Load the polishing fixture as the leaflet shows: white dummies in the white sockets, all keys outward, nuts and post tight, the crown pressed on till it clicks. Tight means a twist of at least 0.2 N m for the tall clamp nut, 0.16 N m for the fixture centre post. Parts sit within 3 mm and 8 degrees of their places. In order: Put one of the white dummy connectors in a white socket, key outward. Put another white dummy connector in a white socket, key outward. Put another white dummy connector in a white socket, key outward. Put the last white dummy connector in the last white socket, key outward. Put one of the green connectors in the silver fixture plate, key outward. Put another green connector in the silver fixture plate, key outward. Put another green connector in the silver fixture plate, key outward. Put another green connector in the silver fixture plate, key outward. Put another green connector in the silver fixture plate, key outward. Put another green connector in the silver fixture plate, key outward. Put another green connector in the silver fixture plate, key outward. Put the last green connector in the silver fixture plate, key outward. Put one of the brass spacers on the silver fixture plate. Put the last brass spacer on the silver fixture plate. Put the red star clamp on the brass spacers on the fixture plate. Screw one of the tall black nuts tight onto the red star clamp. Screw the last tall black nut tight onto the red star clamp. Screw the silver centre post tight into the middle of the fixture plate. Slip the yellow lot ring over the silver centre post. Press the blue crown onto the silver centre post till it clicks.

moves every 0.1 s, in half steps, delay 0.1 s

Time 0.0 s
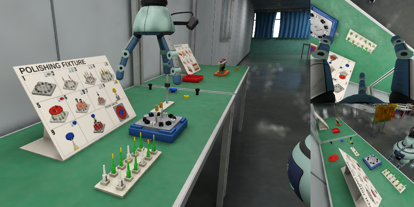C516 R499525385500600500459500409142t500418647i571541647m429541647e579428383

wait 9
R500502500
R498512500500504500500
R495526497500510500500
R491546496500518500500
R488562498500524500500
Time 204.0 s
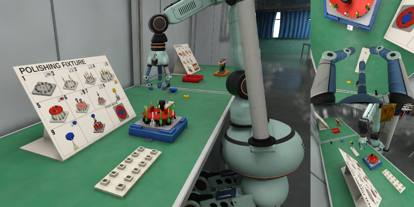C516 R503555492500600500419500559042t500471646i526514647m475514646e584460496

R495502609502462500500
R494502611502464498500
R492502611504464499500
R491502608504462501500
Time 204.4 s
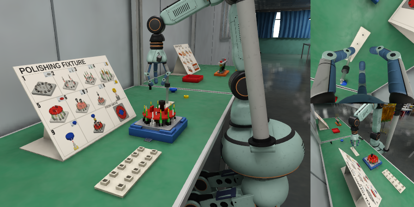C516 R501555516500600500406500534042t500471646i526514647m475514646e579461495

R493500609502462500500
R491498608502464500500
R488500610502464500500
R488504610502462498500
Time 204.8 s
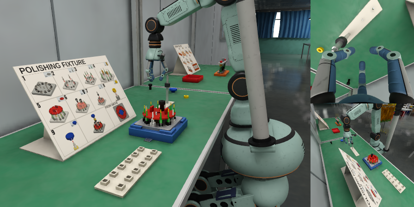C516 R499554540500600499400500506042t500471646i526514647m475514646e571463499

R488502610502462498500
R489500608502464500500
R493500607502464500500
R495502607502462500500
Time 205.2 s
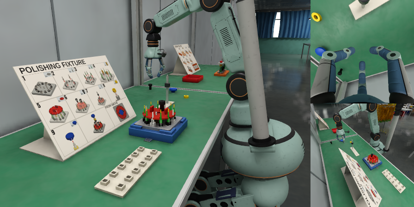C516 R498554563500600499402500478042t500471646i526514647m475514646e561468509

R495504609502462500500
R494504611502464500500
R492502611502464500500
R489502608502462500500
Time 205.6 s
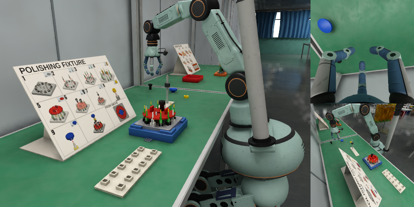C516 R496554587500600499412500452042t500471646i526514647m475514646e553477523

R487500607502462500500
R489500606502464500500
R491504606502464500500
R492512602502466500500
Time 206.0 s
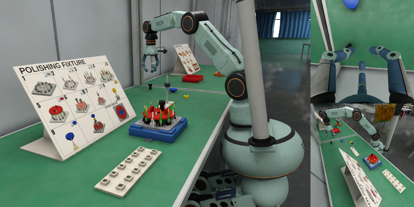C516 R494554611500600499430500429042t500471646i526514647m475514646e546494542

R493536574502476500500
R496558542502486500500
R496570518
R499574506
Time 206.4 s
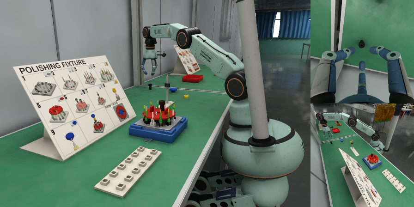C516 R493565622500600500439500421042t500471646i526514647m475514646e543507551

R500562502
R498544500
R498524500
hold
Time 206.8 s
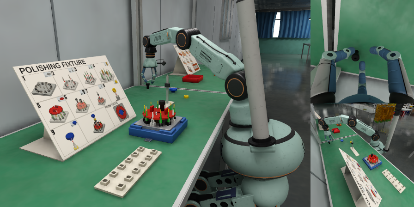C516 R493575622500600500439500421042t500471646i526514647m475514646e543507551

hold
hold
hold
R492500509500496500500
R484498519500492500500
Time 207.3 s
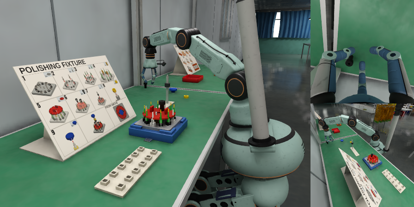C516 R493575622500600500439500421042t500471646i526514647m475514646e542509552

R478500528500490500500
R478500530500490500500
R486502520
hold
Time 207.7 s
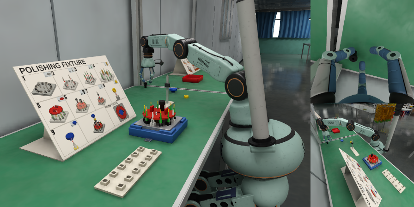C516 R489575628500600500445500417042t500471646i526514647m475514646e539528559

hold
hold
hold
R495500505504498503500
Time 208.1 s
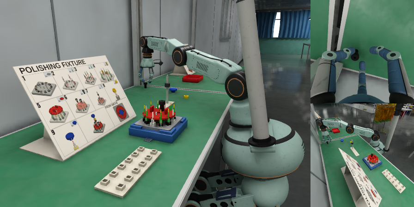C516 R488575628500600500445500417042t500471646i526514647m475514646e539529560

R492498511505494503500
R487496516509492506500
R484502521511492508500
R486498518511492508500
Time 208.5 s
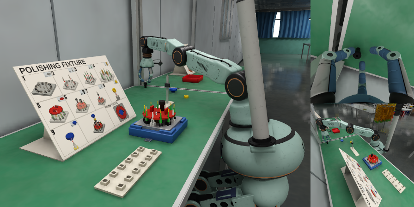C516 R486575631496600505448503414042t500471646i526514647m475514646e540526559

R489498514509494506500
R492498509
R495500503502498500500
hold
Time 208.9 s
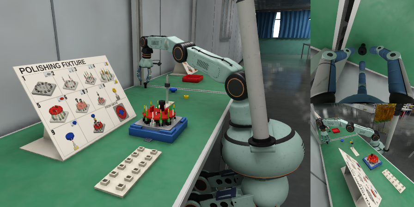C516 R484575634493599510451505413042t500471646i526514647m475514646e540525558

hold
hold
R502510502
R504518503
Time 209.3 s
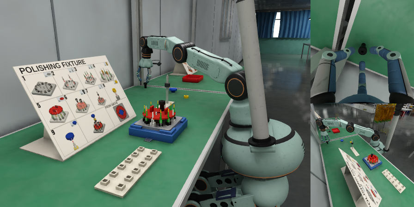C516 R484575634493599510452505413042t500471646i526514647m475514646e540525558

R502522502
R500520500
R500516500
R500508500
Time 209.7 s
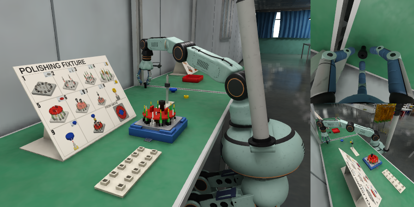C516 R484580634493599510452505413042t500471646i526514647m475514646e540523558

hold
hold
Rt500504500i496498500m504498500
hold
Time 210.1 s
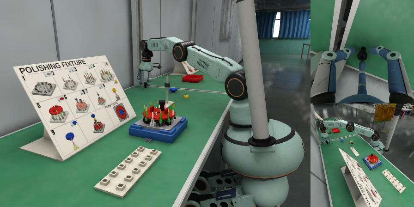C516 R484580634493599510452505413041t500472646i525514647m476514646e540523558

Rt500504500i496498500m504498500
Rt500504500i496498500m504498500
Rt500504500i496498500m504498500
Rt500504500i496498500m504498500
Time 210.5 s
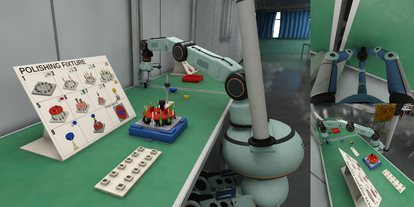C516 R484580634493599510452505413030t500478646i520512647m480511647e540523558

Rt500504500i496497500m504497500
Rt500504500i496497500m504497500
Rt500504500i495497500m504497500
Rt500501500i497499499m503499499
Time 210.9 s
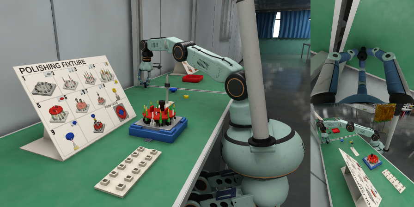C516 R484580634493599510452505413023t500481647i517510647m483509647e540523558

Rt500504498i493496496m507496496
Rm508496496
Rm507496496
hold
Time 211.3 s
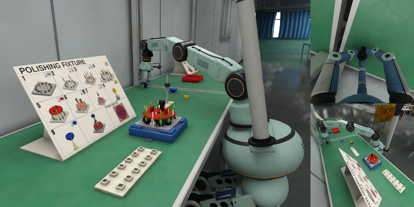C516 R484580634493599510452505413022t500481646i517509646m484509646e540523558

Ri493497497m506497497
Rt500505498
hold
R500498498
R501484494
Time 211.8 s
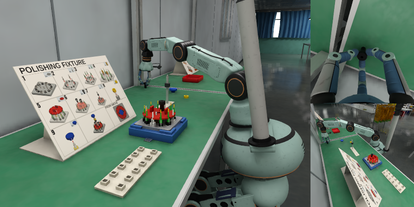C516 R484580634493599510452505413022t500481646i517509646m484509646e540522557

R501468486500498500500
R504464460500490500500
R505470432498482498500
R508476408498476498500
